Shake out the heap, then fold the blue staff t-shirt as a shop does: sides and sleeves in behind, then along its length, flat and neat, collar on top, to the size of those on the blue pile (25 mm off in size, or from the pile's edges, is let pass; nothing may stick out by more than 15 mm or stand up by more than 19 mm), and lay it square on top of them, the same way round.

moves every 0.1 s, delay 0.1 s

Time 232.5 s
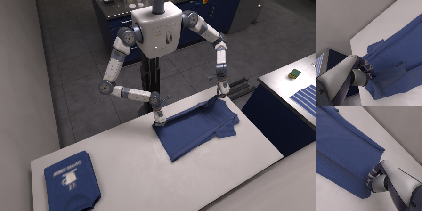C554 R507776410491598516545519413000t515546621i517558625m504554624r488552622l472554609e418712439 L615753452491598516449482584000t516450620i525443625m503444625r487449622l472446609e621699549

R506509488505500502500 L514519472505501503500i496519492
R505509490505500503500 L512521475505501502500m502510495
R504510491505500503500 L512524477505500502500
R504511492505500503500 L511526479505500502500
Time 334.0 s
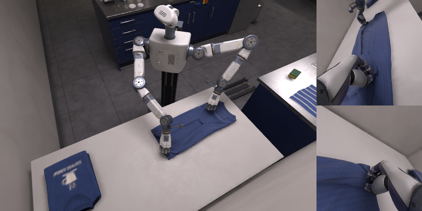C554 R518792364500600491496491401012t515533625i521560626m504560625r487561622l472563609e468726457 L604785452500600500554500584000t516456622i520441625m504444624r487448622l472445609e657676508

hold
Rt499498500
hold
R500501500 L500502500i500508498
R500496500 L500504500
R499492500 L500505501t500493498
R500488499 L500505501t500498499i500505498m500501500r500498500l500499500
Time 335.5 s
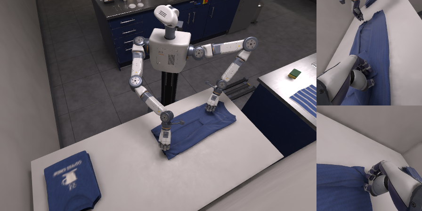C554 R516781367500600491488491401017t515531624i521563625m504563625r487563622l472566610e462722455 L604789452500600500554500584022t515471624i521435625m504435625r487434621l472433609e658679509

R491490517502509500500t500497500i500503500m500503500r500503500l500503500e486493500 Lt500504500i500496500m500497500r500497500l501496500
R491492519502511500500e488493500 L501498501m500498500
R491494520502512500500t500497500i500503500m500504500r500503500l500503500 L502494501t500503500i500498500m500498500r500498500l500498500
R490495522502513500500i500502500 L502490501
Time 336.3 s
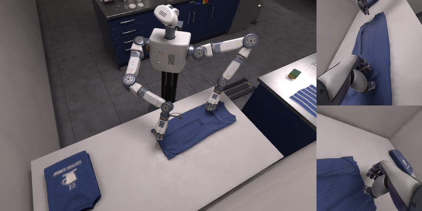C554 R508775383499600495458495410029t515525624i521569625m504569625r487570622l472572610e451719456 L604784453500600500554500584035t515478624i521428626m504428625r487428622l473426609e657674510

R490500521502512499500t500497500i500503500m500503500r500503500l500503500 L497481493500501500500t500502500i500498500m500498500r500498500l500498500
R491500520502512499500 L495480488500502500500
R491501519503511499500t500497500i500503500m500503500r500503500l500503500e495501501 L492479484t501502500i500498500m500498500r500498500l500498500
R492501517503511499500e497500500 L490481482500502500500
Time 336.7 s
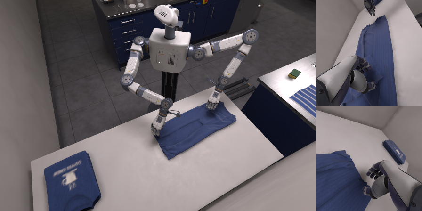C554 R504774392500600497443498418036t515521624i521572625m504573625r487573622l472575610e447721457 L603776450500600500555500583039t514480624i521426626m504426625r487426622l473424609e654666509

R493500515502510500500i500502500r500502500l500502500 L489483480500502500500
R495500513501508500500 L488486479500503500500t500501500
R495501511500506500500t501499500i500501500m500501500 L487489476500504500500m500499500l500499500
R496502509500505500500 L485491473500505500500
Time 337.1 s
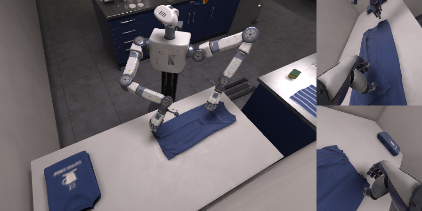C554 R501774398500600500432500427041t514519624i521575625m504575625r487576622l472577610e446722458 L599769442501600500558500582041t515481624i521425626m504425625r487424622l472422609e649658500

R496503507500504500500t500498500i500501500m500501500r500501500l500501500 L482492470500505501500t500501500i500499500r500499500
R497503506501504500500 L480493467500505501500
R498503505500503500500 L482495471500504500500
L489497483
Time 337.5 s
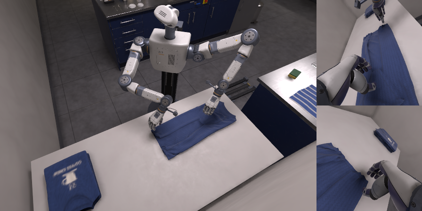C554 R499775401500600500427500431043t515518624i521576625m504576625r487576622l472578610e444723459 L592766431500600500563500577043t515482624i521424626m504424626r487424622l472422609e643654487

L496499494
L500499500499500501500
hold
L500500500
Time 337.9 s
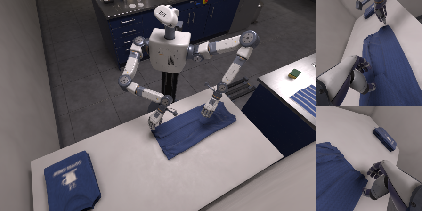C554 R499776402500600499426500432044t515517624i521576625m504576625r487577622l472578610e444724459 L589765426501600501565499576043t515482624i521424626m504424626r487423622l472422609e640653482

hold
L500500498
L502499495499499500500
L504498490497498501500
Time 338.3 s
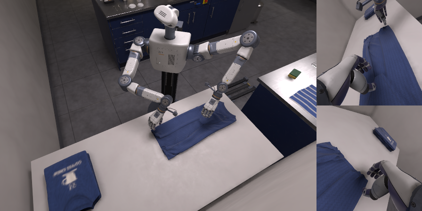C554 R499776402500600500426500432044t515517624i521576625m504576625r487577622l472578610e444724459 L589765426500600500565500576043t515482624i521424626m504424626r487423622l472422609e641654482

L506496484495496501500
L509495479493494502500
L511493473492492502500
L514492469491491503500
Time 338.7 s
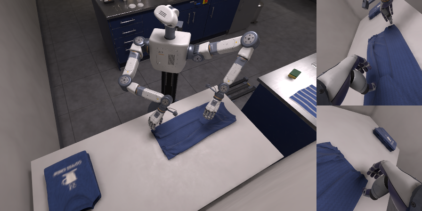C554 R499776402500600499426500432044t515517624i521576625m504576625r487577622l472578610e444724459 L592764420499600494561506579043t515482624i521424626m504424626r487423622l472422609e644657484

L516491465490490503500e519529511
L518491462490488504500e521536512
L519492460490487504500e520541509
L520493459491486505500e518545507
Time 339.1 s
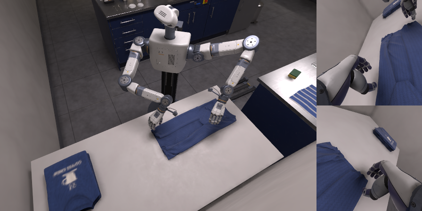C554 R499776402500600499426500432044t515517624i521576625m504576625r487577622l472578610e444724459 L598760406496598480549519585043t515482624i521424626m504424626r487423622l472422609e651668488

L519494460492486506500e514549503
L516496459493486506500e512554501
L512499459495486507500e506557493
L506502460497487508500
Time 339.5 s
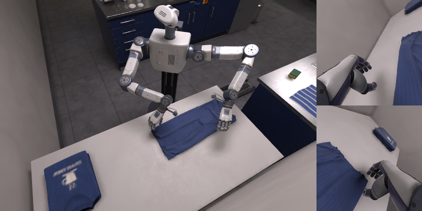C554 R499776402500600499426500432044t515517624i521576625m504576625r487577622l472578610e444724459 L606757389494595469529532590043t515482624i521424626m504424626r487423622l472422609e657687490

L499504460499488509500e495557482
L489504461501491509500
L478504461502494509500
L470506463504497508500
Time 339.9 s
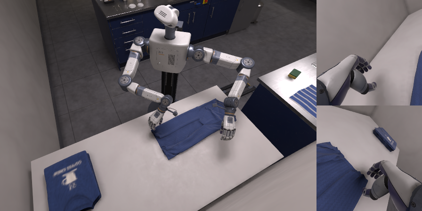C554 R499776402500600499426500432044t515517624i521576625m504576625r487577622l472578610e444724459 L606759373487593466511536593043t515482624i521424626m504424626r487423622l472422609e655709483

L461506465505500507500
L454505468506504504500
L452509472507509499500
L455515477507514493500e456524461
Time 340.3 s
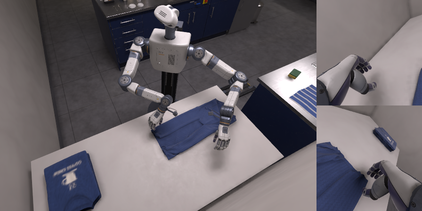C554 R499776402500600499426500432044t515517624i521576625m504576625r487577622l472578610e444724459 L591761359478594473507529595043t515482624i521424626m504424626r487423622l472422609e643728468

L455519482507518489500e453523464
L452519487506521488500e452518467
L449515491505524489500e451512469
L446512496505525490500e452507472
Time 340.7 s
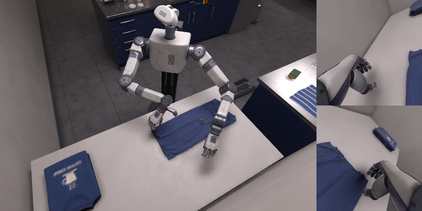C554 R499776402500600500426500432044t515517624i521576625m504576625r487577622l472578610e444724459 L573768351485598487532517593043t515482624i521424626m504424626r487423622l472422609e625736453

L446508501504525492500e453504475
L446505504503526493500e455501478
L448501506502525495500e457498482
L451499507501524496500e460496484
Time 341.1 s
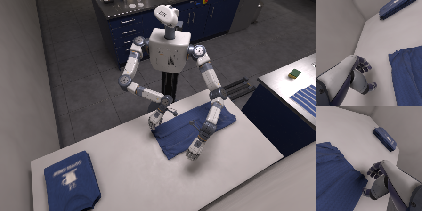C554 R499776402500600500426500432044t515517624i521576625m504576625r487577622l472578610e444723459 L552772351494600497564506577043t515482624i521424626m504424626r487423622l472422609e607738442

L457498508501521497500e465494487
L463498509501519497500e470494490
L468497509500517498500e474495493
L473496508500514499500
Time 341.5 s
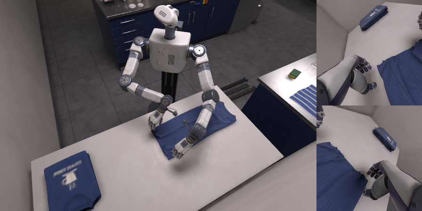C554 R499776402500600500426500432044t515517624i521576625m504576625r487577622l472578610e444724459 L534771354499600500585501553043t515482624i521424626m504424626r487423622l472422609e592736436

L480497506500510499500
L487498504500507500500
L494499502
L499499501500501500500
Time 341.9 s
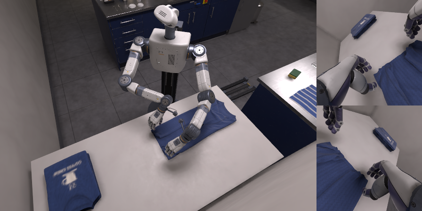C554 R499776402500600499426500432044t515517624i521576625m504576625r487577622l472578610e444723459 L525770356500600500592500539043t515482624i521424626m504424626r487423622l472422609e585734434

hold
L500500500
hold
hold
R500503499 L498503502500502500500
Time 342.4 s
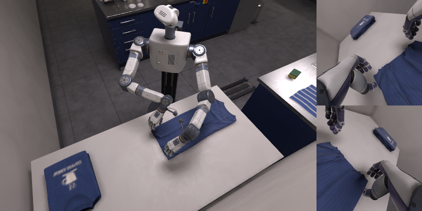C554 R499776402500600499426500432044t515517624i521576625m504576625r487577622l472578610e444723459 L524770356500600500592500538043t515482624i521424626m504424626r487423622l472422609e585734434

R500507498501499500500 L497506505500504500500
R500510498501498500500 L495510506500506500500
R500512498500498500500 L494513507500507500500
R500513498500498500500 L494516507500509500500
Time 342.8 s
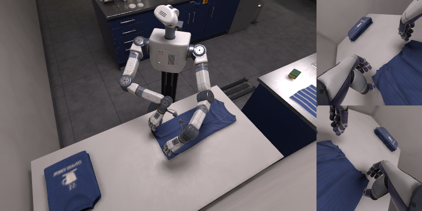C554 R499779401500600500428501431044t515517624i521576625m504576625r487577622l472578610e445724459 L523773358500600500595500532043t515482624i521424626m504424626r487423622l472422609e584735434

R500514498500498500500 L495518506500509500500
R501515498500498500500 L497519504500508500500
R501516499500498500500 L498521503500507500500
R500515499 L499522502500505501500
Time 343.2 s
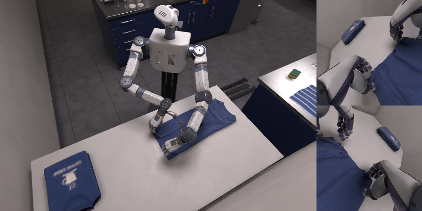C554 R499785401500600501430501429044t515517624i521576625m504576625r487577622l472578610e445727460 L521780360500600500598500521043t515482624i521424626m504424626r487423622l472422609e581737435

R500513500500499500500 L499522501500503500500
R500511500500499500500e501502500 L500521500
R500509500 L500518500500501500500
R500506500 L500512500
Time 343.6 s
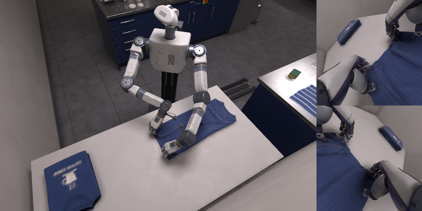C554 R499790400500600501431500428044t515517624i521576625m504576625r487577622l472578610e446729460 L521789361500600500599500517043t515482624i521424626m504424626r487423622l472422609e578738435

R500503500
hold
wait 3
R500501500 L500501500
R500503500 L500502500
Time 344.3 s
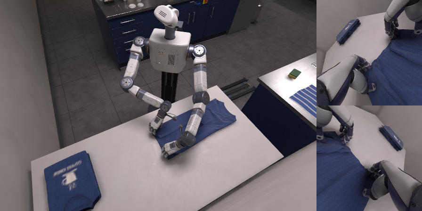C554 R499791400500600501431500428044t515517624i521576625m504576625r487577622l472578610e446730461 L521791361500600500599500517043t515482624i521424626m504424625r487423622l472422609e577739436

R500504500 L500504500
R500504500 L500504500
R500504500 L500504500
R500504500 L500504500
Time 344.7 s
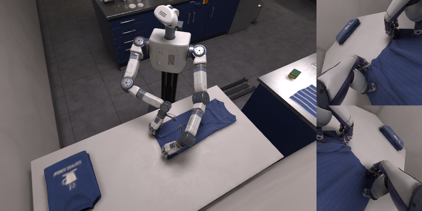C554 R499792400500600501431500428044t515517624i521576625m504576625r487577622l472578610e446730461 L521792361500600500599500517043t515482624i521424626m504424625r487423622l472422609e577739436

R500505500 L500504500
Lm501499500
Rm500501501 L500504500
Rt500503500i500498500m500498501r500498500l500498500 L500505500i500501500r500504500l500503500
Rt501506500m500499500r500494500l500495500 Lt500494499i500504499m500502500r500506500l500506500
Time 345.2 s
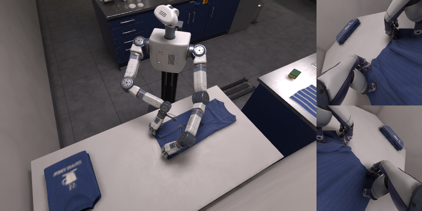C554 R499792400500600500431500428044t515517624i521576625m504576625r487577622l472578610e446731461 L521792361499600500599501517043t515482624i521424626m504424625r487423622l472422609e576739436

Rt501512498i500494499m500498499 Lt501488498i500507499m500503500
Rt501516497i500491499m500496499r500496500l500496500 Lt501484497i500508498m500504499
Rr500498500l500497500 Lt501487498i500508499m500504500r500502500l500502500
R500504500t501509498i499494499m500496500r500497500l500497500 Lt500491499i500506500m500504500r500503500l500503500
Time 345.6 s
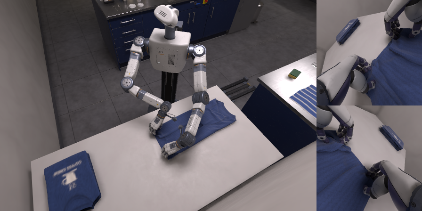C554 R499793400500600500431500428030t515527623i521571625m504573624r487571622l472573610e446731461 L521793361499600500599501517029t516472623i521429624m504427624r487429622l472427609e576739436

Rt500504500i499495500r500496500l500496500 L501504500i500505500m500503500r500504500l500504500
Rt500499501i500498500m500498501r500496500 L501505500t500499500m500503500r500505500l500505500
R500505500t499497501r500497500l500496500 Lt500503501i500502500m500502501r500504500l500504500
Rt499497501m500499501r500497500 Lt499504501r500503500l500503500
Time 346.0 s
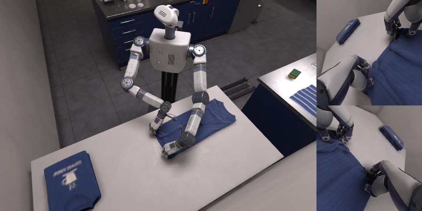C554 R499793400500600500431500428019t516534622i521566624m504569624r487567622l472569610e446731461 L520793361499600500599501517017t516465622i521434624m504432624r487434622l472432609e576739436

Rt499497501 Lt499504502i500500501r500502500
R501504501t500497501i500501501r501500500 L502505499t499504501i500499501r500499500l501500500
Rt499496502m500498501r500503500l500503500 Lt500504501i500497501m500499501r500498500l500498500
R501505500t500501500m500500501r500501500l500500499 Lt500505501i500499501m500501501r500497500l500497500
